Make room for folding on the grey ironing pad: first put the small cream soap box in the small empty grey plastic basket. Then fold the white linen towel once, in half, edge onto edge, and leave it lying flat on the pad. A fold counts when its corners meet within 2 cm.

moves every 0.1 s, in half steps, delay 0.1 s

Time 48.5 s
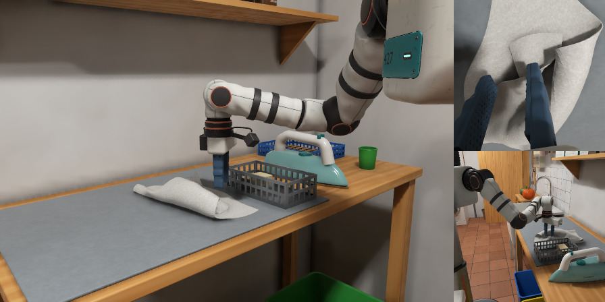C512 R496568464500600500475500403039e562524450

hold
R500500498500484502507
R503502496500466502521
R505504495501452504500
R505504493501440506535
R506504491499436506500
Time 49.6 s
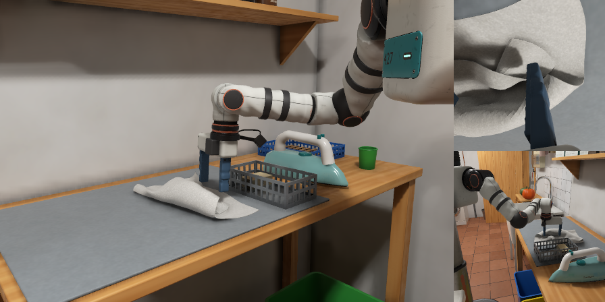C512 R498570462494600496556500417092e568520455

R491528484500488502500
R480524478
R471514470
R466504465
R462500464
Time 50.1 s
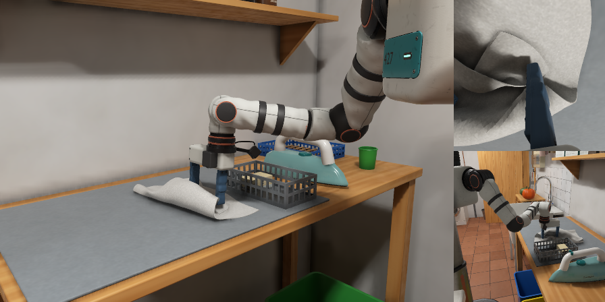C512 R493577456494600494565500424092e561530442

R462500466
R464498466
R464498464
R462498464
R466492467
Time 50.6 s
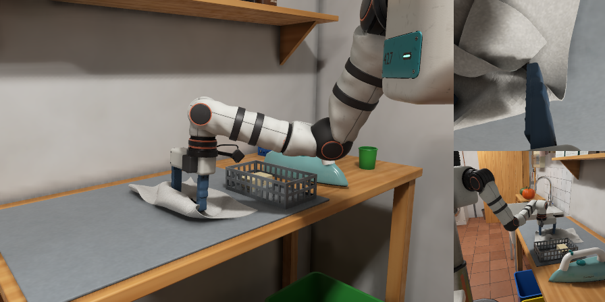C512 R484577448494600494565500424092e551534431

R476474475
R487456485
R495456493
R501466496
R500482498
